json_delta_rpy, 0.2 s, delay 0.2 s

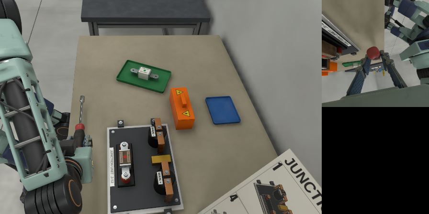R 386 -276 87, -13 76 -63, -99 -17 0, 33. Camera 555 -620 674, 7 63 -77, 100 0 9

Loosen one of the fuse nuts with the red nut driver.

{"arm": {"position": {"x": 10.4, "y": -5.7, "z": 25.3}, "rotation": {"roll": -6.8, "pitch": -1.0, "yaw": 0.0}, "grip": 0.00}}
